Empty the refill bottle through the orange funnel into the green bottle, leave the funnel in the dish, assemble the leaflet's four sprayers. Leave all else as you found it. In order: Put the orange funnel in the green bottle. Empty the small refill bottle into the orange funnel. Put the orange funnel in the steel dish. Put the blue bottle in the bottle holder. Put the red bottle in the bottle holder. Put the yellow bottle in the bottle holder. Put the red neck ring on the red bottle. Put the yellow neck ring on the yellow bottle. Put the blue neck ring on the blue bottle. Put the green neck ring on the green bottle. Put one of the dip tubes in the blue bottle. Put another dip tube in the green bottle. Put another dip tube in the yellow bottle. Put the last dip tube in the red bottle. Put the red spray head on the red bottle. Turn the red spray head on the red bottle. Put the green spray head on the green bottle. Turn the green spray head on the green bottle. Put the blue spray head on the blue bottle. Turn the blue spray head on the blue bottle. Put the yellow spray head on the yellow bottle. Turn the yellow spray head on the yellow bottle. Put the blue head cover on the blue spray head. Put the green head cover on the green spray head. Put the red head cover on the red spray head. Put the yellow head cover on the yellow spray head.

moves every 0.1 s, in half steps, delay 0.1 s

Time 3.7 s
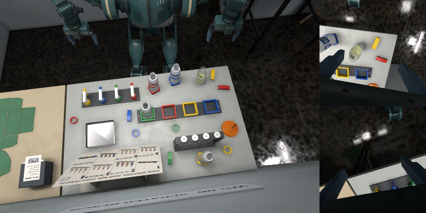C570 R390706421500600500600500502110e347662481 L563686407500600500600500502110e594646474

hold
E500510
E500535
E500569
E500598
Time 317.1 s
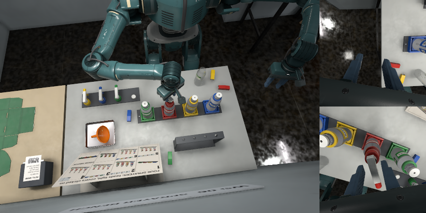C570 R502698338500600500424500435034e429656354 L617695350498599486401500513040e645642428

R452488512500512500500
R439494516500516500500
R424500522500520500500
R414504525500524500500
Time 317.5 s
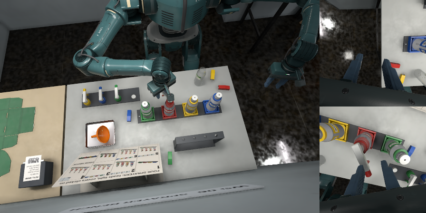C570 R491695341500600499418500443034e421655357 L617695350498599486401500513040e645642428

R406506524502524500500
R406506524502524500500
R406506524500524500500
R408508524500524500500
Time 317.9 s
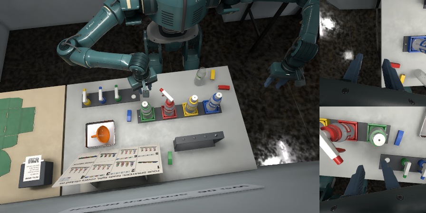C570 R471696347501600499409500458034e403655369 L617695350498599486401500513040e645642428

R408510522502524500500
R410516523502522500500
R416526523500518502500
R424536522500516502500
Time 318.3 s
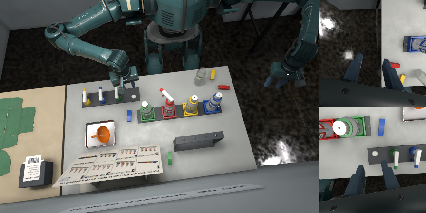C570 R452699352501600500403501474034e389654387 L617695350498599486401500513040e645642428

R433550522500514500500
R439560520500510500500
R446564515500508500500
R452564510500508500500
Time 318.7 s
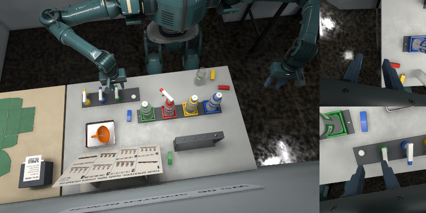C570 R438710356500600499401500483034e381651404 L617695350498599486401500513040e645642428

R463566507
R473566509500502500500
R483562508500502500500
R489558507
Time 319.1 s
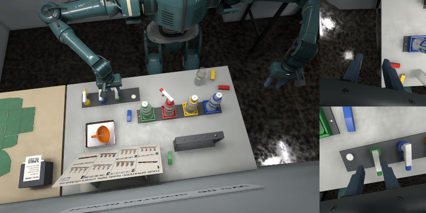C570 R431724358501600500401501487034e380650410 L617695350498599486401500513040e645642428

R495550505
R498540504
R498526500
R498516500
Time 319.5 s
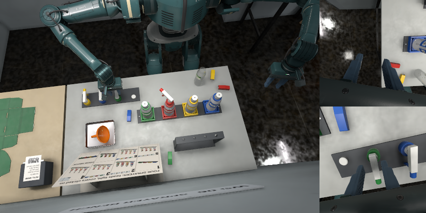C570 R430734359501600500401501487034e380652409 L617695350498599486401500513040e645642428

R500508500
hold
R500500500
hold
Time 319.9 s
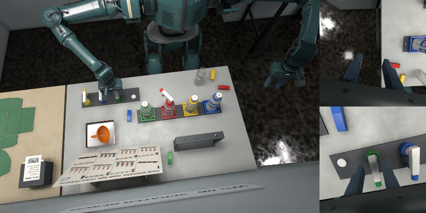C570 R429736359501600499401500487034e380652409 L617695350498599486401500513040e645642428

hold
R500500500
R500502500
R500506500
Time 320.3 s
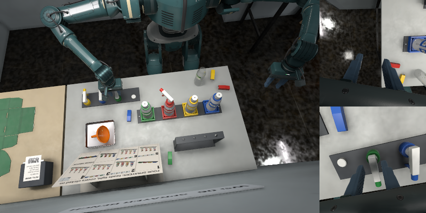C570 R429736359501600499401500487034e380652409 L617695350498599486401500513040e645642428

R500508502
R502510502
R502510502500500500503
R500510502
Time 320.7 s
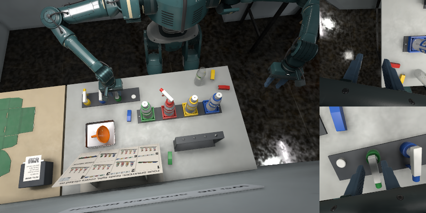C570 R430738359501600500401501487034e380653408 L617695350498599486401500513040e645642428

R498510500500500500493
R500510498
R500510498500500500496
R498510500
